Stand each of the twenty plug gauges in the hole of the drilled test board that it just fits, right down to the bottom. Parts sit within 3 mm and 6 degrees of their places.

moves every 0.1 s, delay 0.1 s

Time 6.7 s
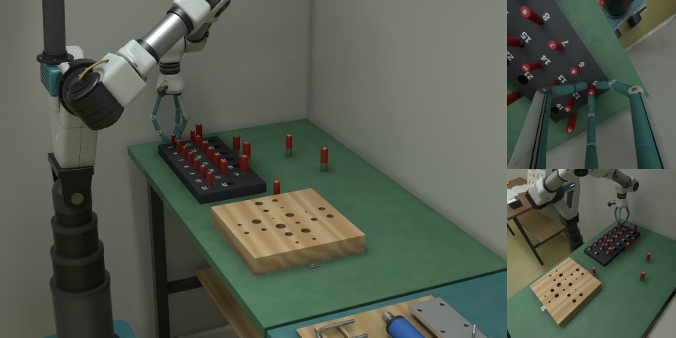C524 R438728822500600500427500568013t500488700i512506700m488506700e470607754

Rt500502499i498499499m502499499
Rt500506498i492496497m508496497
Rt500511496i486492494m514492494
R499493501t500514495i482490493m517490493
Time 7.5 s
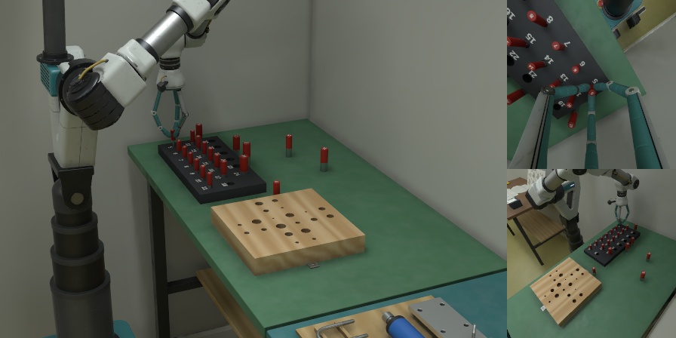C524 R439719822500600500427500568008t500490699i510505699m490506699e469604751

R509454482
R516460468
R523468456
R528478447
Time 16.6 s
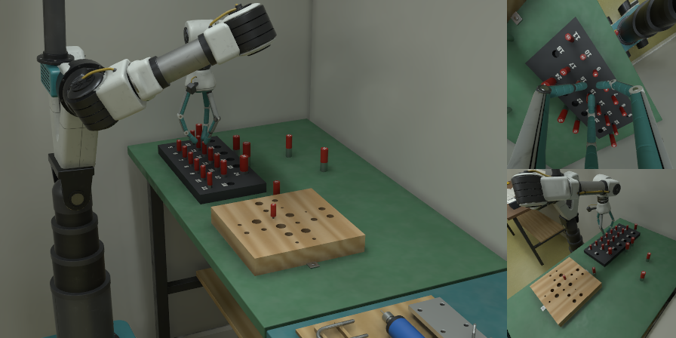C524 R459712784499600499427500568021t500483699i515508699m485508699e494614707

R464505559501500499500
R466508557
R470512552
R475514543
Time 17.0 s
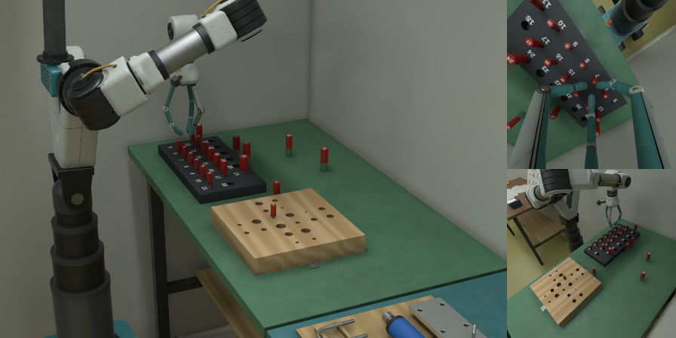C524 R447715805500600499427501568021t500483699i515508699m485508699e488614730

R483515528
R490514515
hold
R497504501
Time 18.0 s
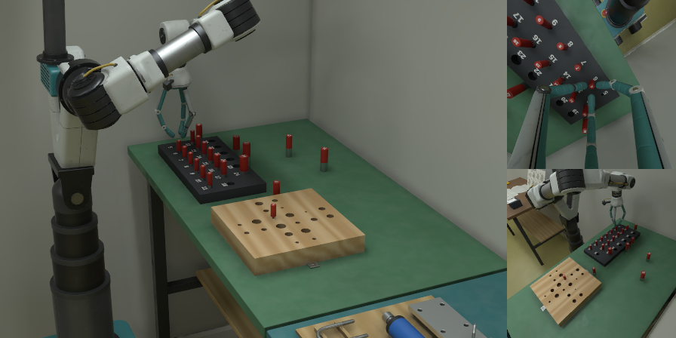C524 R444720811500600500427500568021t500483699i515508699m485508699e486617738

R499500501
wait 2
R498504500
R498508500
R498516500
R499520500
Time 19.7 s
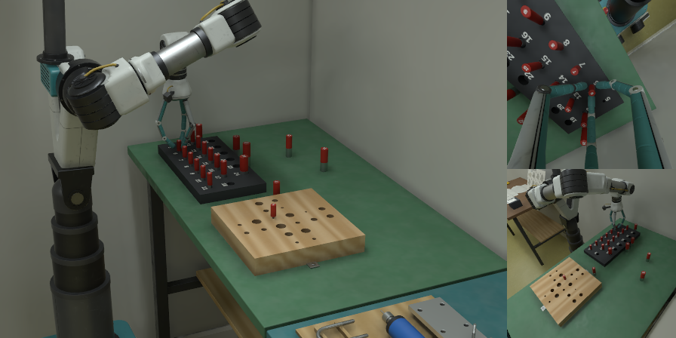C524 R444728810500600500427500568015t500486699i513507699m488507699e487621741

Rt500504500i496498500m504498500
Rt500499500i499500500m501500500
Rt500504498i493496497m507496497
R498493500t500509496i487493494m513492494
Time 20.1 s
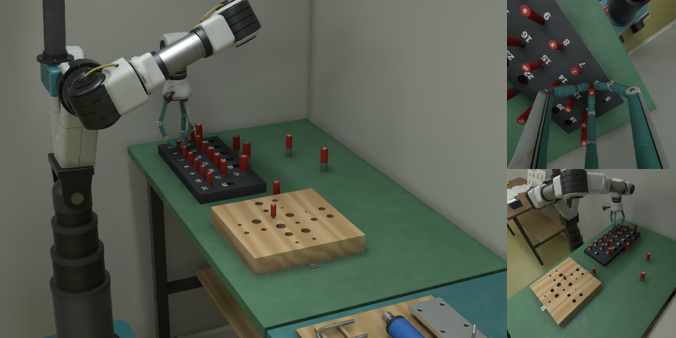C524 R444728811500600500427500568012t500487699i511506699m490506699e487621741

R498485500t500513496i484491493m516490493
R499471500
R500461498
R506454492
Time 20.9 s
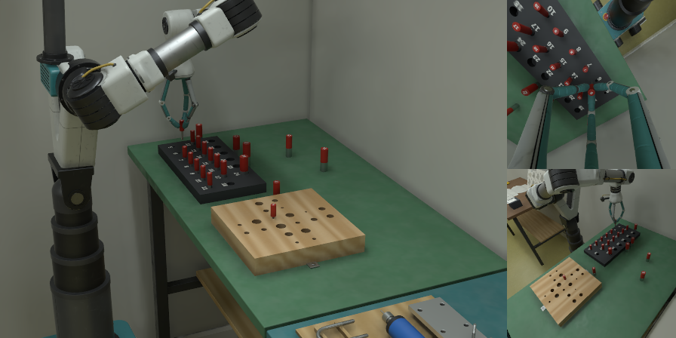C524 R449708804500600500427500568009t500489698i510505698m491505699e489612725

R541489448500500501500
R542496446
R543498446
R542499446e505510433
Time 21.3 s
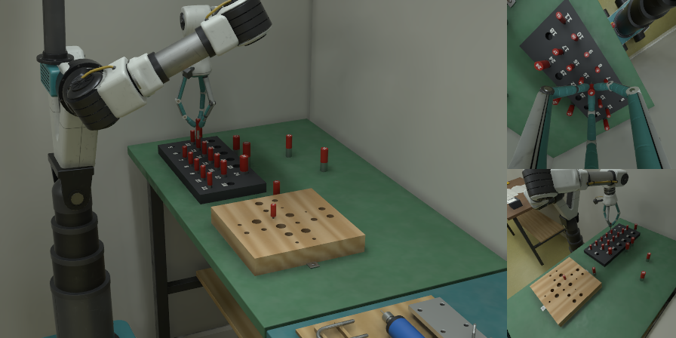C524 R463705787499600501427498568009t500489698i510505698m491505699e494614702

R542499447
R542499447499500500500
R542499447
R542499446
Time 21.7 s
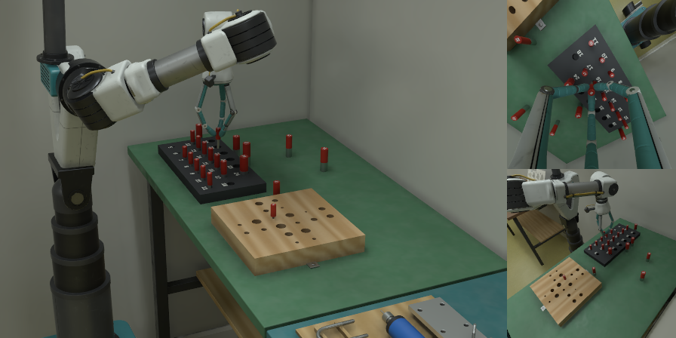C524 R478705769499600501427498568009t500489698i510505698m491505699e494618680

R542499446499500500500
R542499447e486519443
R542499447499500500500e484519447
R542499447e482517452
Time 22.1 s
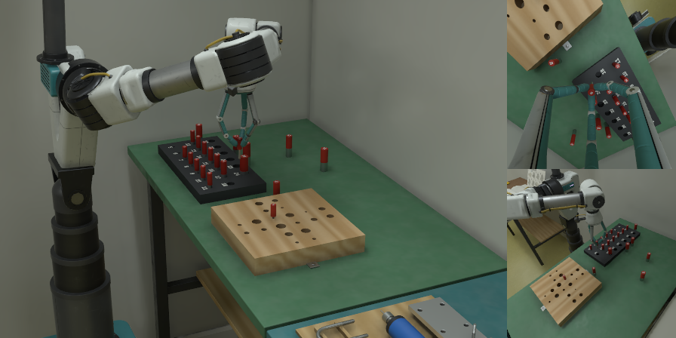C524 R495705749498600501427498568009t500489698i510505698m491505699e491624660

R542499446e481518454
R542499446499500500500t500511496m515492494e481519458
R542499447e482518464
R543502447e483518468
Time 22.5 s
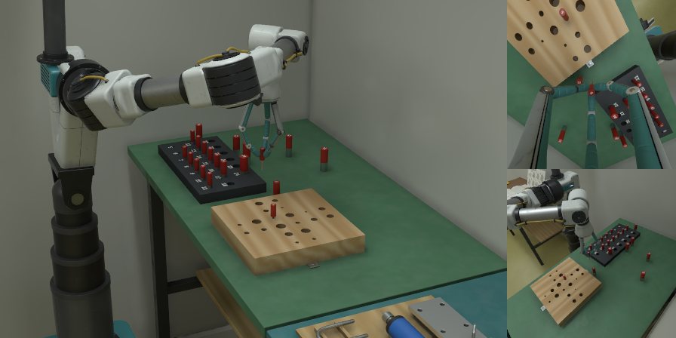C524 R509705731497600501427497568009t500490698i510506698m491506699e485630646

R543504447500500500500e483516471
R541509448
R538513451
R531519460499500500500
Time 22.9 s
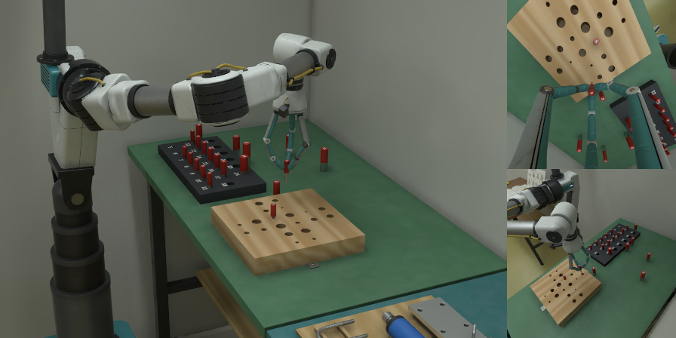C524 R524708714497600502427497568009t500490698i510506698m491506699e480636637

R523522470
R513521483
R505517492
hold
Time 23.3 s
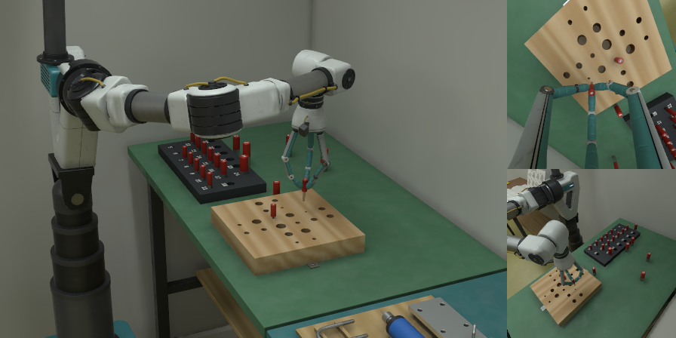C524 R530715706496600501427497568009t500490698i510506698m491506699e479639635

R499504501
Ri484493494m515491494
hold
hold
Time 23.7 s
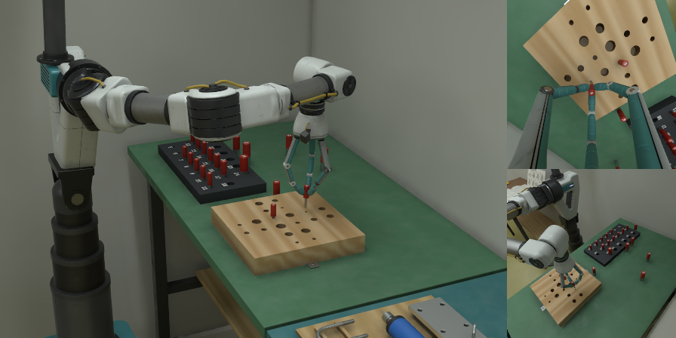C524 R531716706497600501427497568009t500490698i509506698m491506699e479640635

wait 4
R498497501
hold
hold
hold
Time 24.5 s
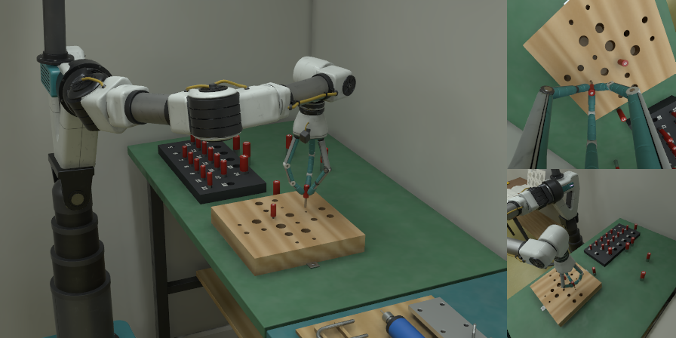C524 R531716706497600501427497568009t500490698i509506698m491506699e479640635

hold
R499502500500500498500
R499504500500500496500
R498506500500500496500
R498506500
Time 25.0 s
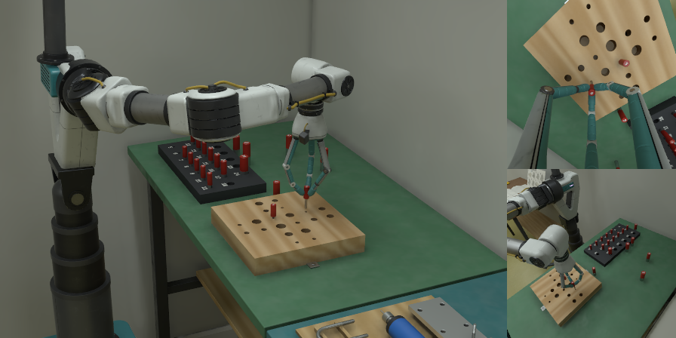C524 R531718706500600501427500568009t500490698i509506698m491506699e478640634

R499506501
R499505501
R499504501
R498503500
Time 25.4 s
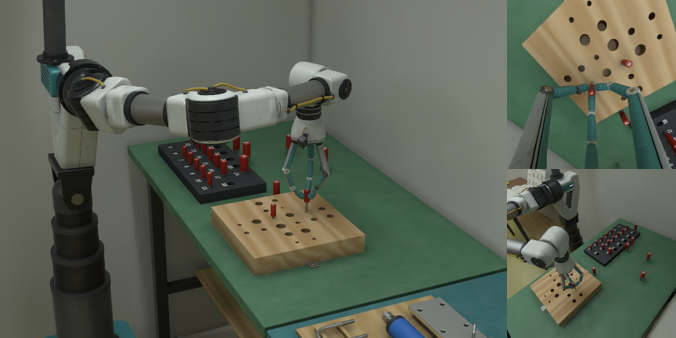C524 R531720706500600501427500568009t500490698i509506698m491506699e478641634

R498502500
hold
hold
hold
R499502501
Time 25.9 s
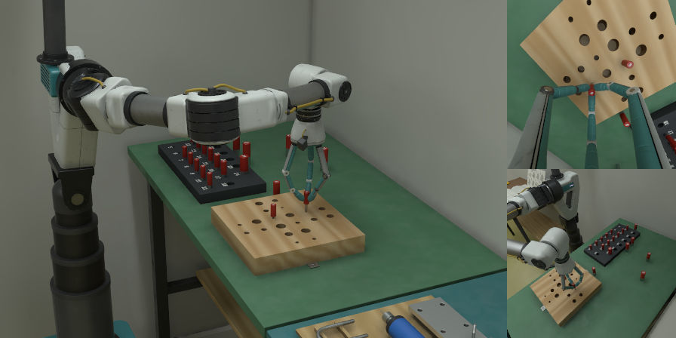C524 R531720706500600501427500568009t500490698i509506698m491506699e478641633

R499506501
R499509501
R499509500
R498507500
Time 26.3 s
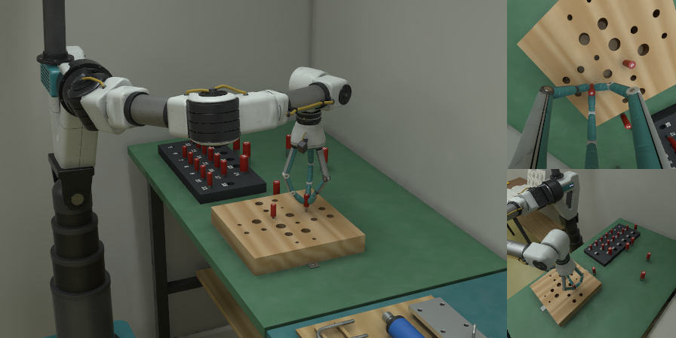C524 R531723706500600501427500568009t500490698i509506698m491506699e478642634

R498506500
hold
hold
hold
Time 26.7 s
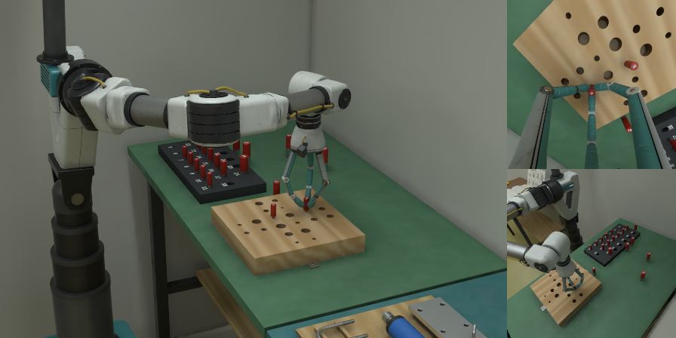C524 R531725706501600501427500568009t500490698i509506698m491506699e478642634

R499499501t500507497i489493496m512493495
Rt500503499i496498499m504498499
Rt500499500i501500500m499500500
Rt500499500i501501500m499501500
Rt500498500i501501500m498501500
R499497500t500498500i502501500m498501500
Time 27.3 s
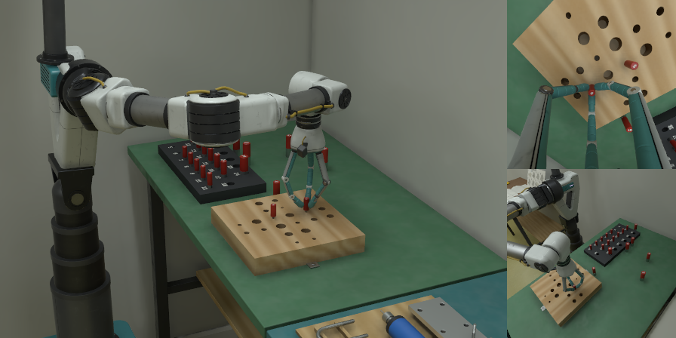C524 R531725706500600501427500568013t500488698i511507699m489507699e478642634

R498491500t500498500
R498484501m498501500e497494498
R497476502t500498501i502501500m498501500
R495471505t500497501m498501500
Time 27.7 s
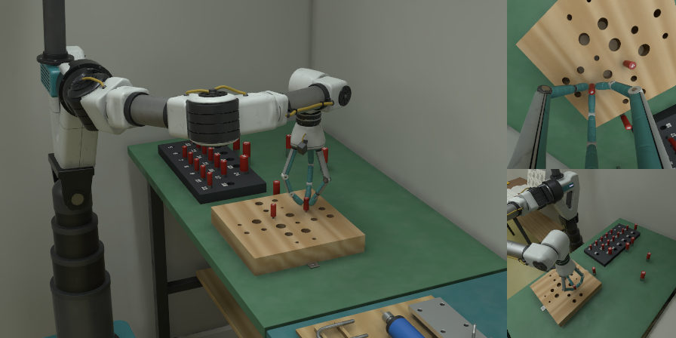C524 R531720706501600501427500568018t500485699i514508699m487508699e478641633

R487471514m498500500
R477474526
R466483539
R459489548
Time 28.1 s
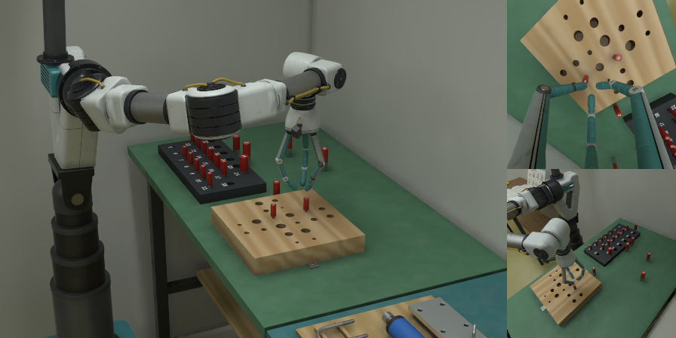C524 R523712714501600501427500568021t500483699i514509699m485508699e479638636

R454495553e515486523
R452498555e517485527
R452499555e518484531
R452499555e519484535
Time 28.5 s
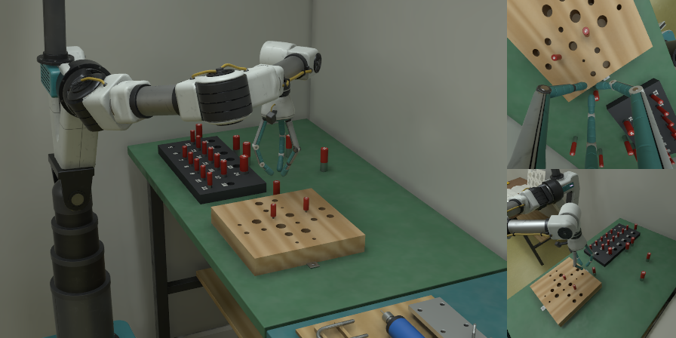C524 R508712732501600500427501568021t500483699i514509699m485508699e485632645

R452499554
R452499554
R452499554
R451499555500500501500e517483552
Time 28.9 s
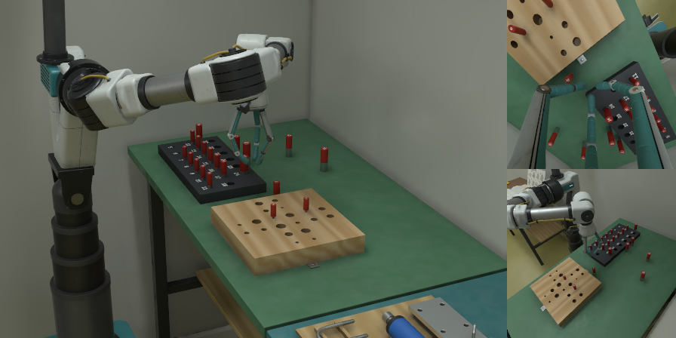C524 R494712748501600500427501568021t500483699i514509699m485508699e491626660

R452499555
R452499555
R452499554
R452499554
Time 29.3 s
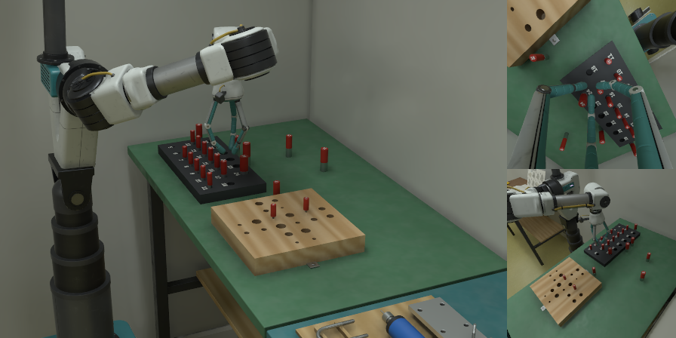C524 R476712768501600499427501568021t500483699i514509699m485508699e496620682

R452500554
R452501555e498489567
R452504554e495493567
R453507553e492496566
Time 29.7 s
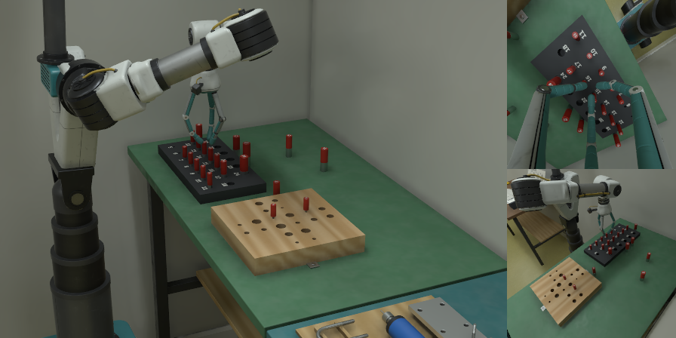C524 R460713786501600499427501568021t500483699i514509699m485508699e495616706

R458512546e492503559
R466515538e492505549
R477516525
R487514514
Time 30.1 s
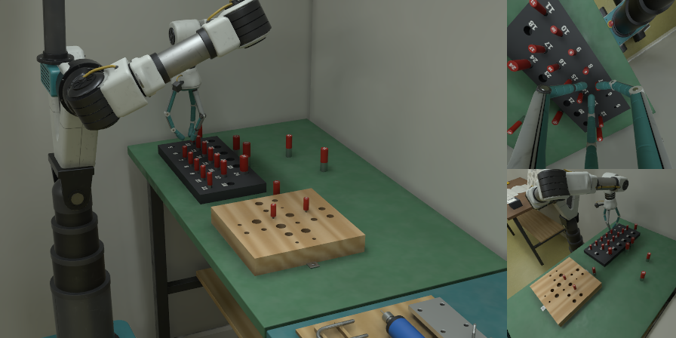C524 R450718798500600499427501568021t500483699i514509699m485508699e492617724

R494509506
hold
hold
hold
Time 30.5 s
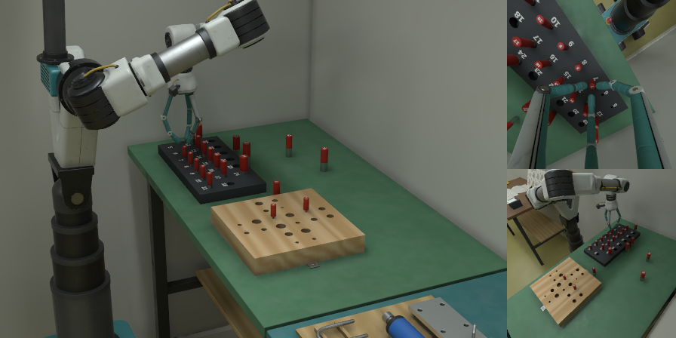C524 R449719798500600500427500568021t500483699i514509699m485508699e492618726

hold
R499503500
R498508500
R498515500
R498520501
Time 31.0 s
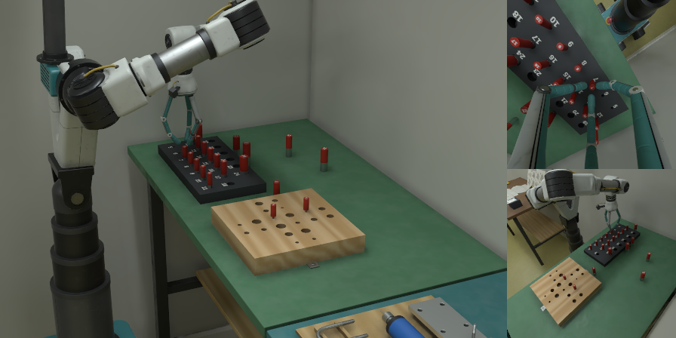C524 R449723798500600500427500568021t500483699i514509699m485508699e492619727

R499519501
R499515500
hold
hold
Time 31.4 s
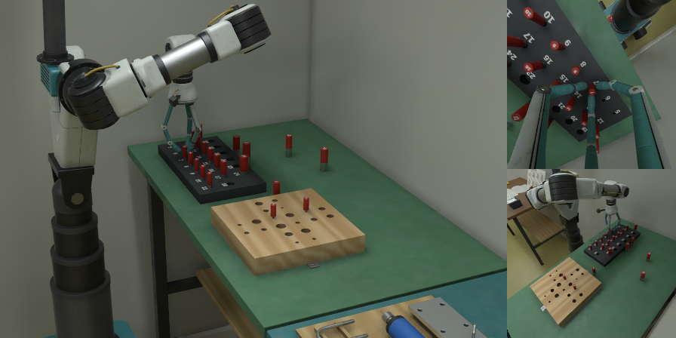C524 R449727798500600500427500568021t500483699i514509699m485508699e493622728

R498500501
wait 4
R499500500
hold
hold
Rt500504500i497498500m504498500
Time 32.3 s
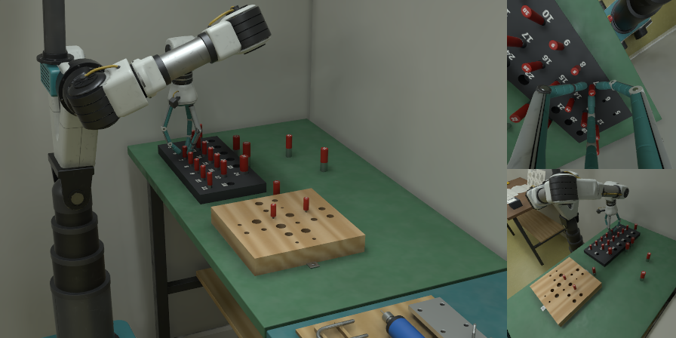C524 R449728798500600500427500568021t500483699i514509699m485508699e493622729

R498500500
Rt500504500
Rt500504500i497498500m504498500
R499500501
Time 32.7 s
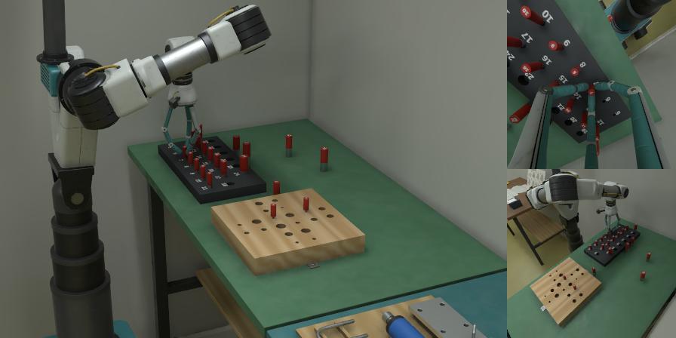C524 R449728798500600500427500568013t500488699i511507699m489506699e493622729

R499499501t500499500i497498500m500500501
R499493501t500504499i495497498m505497498
R499486500t500509497i489493496m512493495
R499472500t500514495i485491493m518490492
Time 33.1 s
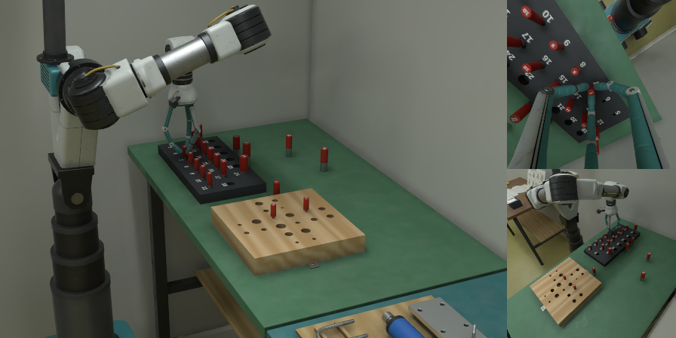C524 R449726798500600500427500568009t500489699i510506699m490506699e493621728

R500461499i485491493
R505455493
R511455484m516490493
R520460471
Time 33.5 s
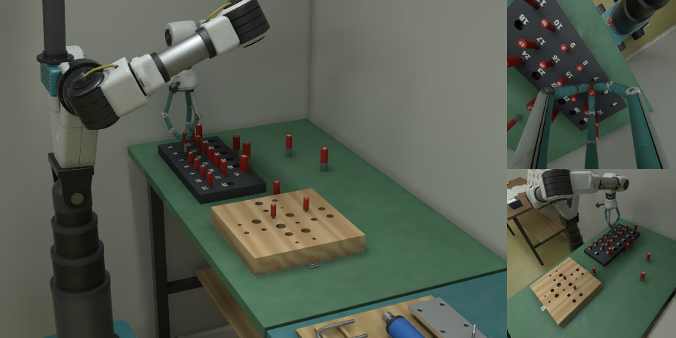C524 R450713796500600500427500568008t500490699i509505699m491506699e492615722

R529467460i485492494
R535479452
R538488448
R539495446
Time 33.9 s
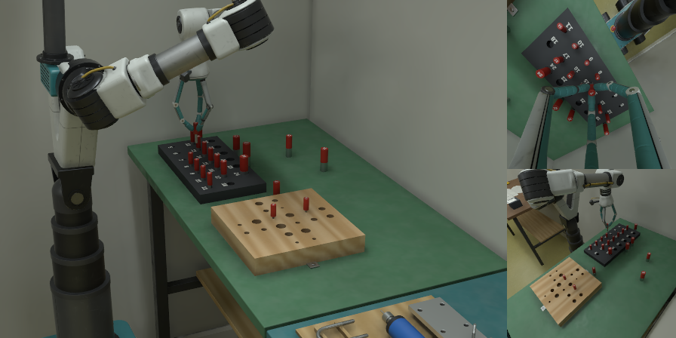C524 R463705780500600501427499568008t500490699i509506699m491506699e495614701

R539498446e500512430
R540499446499500500500e496514430
R539499446t500511496m516489493e492516432
R540499446e489518433
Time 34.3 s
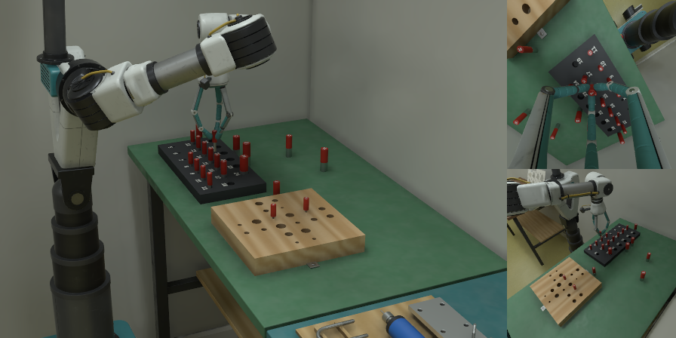C524 R476704764500600501427499568008t500490699i509506699m491506699e494619677

R540499446499500500500
R539499446
R539499446
R539500446
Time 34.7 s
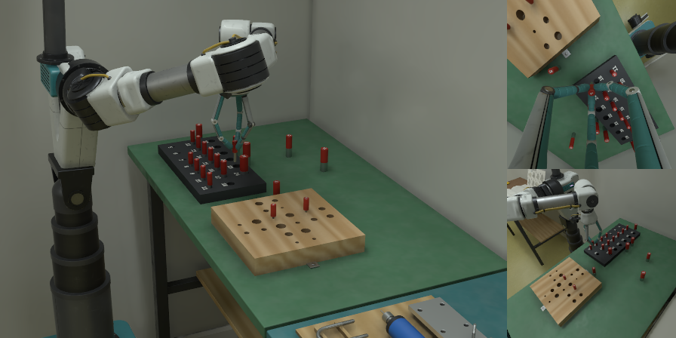C524 R491704743499600501427499568008t500490699i509506699m491506699e489626657

R540500446
R540502446500500500500e476522455
R539504447e476520460
R538509448e477519465
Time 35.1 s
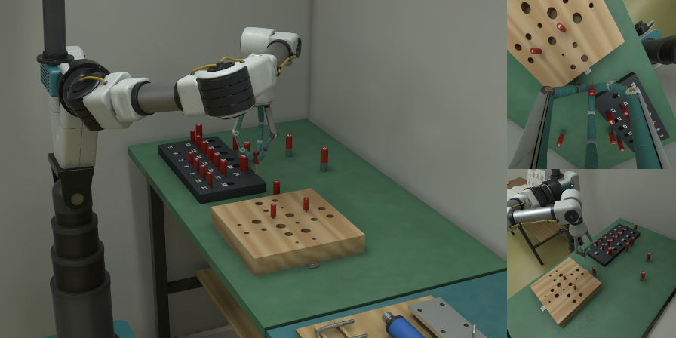C524 R504705728498600501427498568008t500490699i509506699m491506699e482633641

R536514452
R529519461
R521522471
R511520483
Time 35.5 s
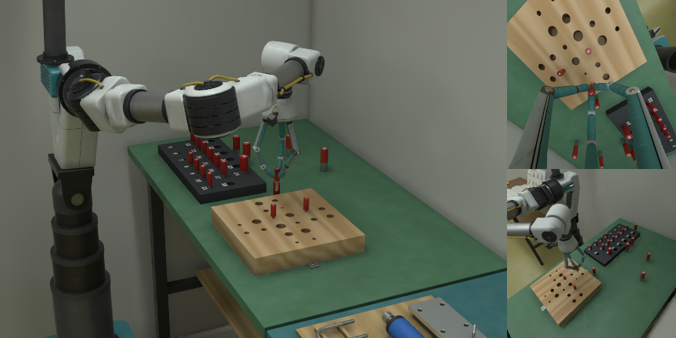C524 R515712713498600501427498568008t500490699i509506699m491505699e477639633

R505516492
R500509499
R499504501
hold
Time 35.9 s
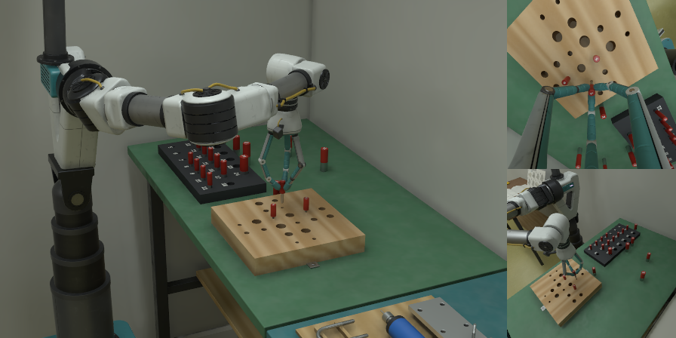C524 R516716711499600501427498568008t500490699i509506699m491506699e476641632

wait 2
R498501501499500499500
R498504501498500499500
R498506502
R498506501i485493494m516489492
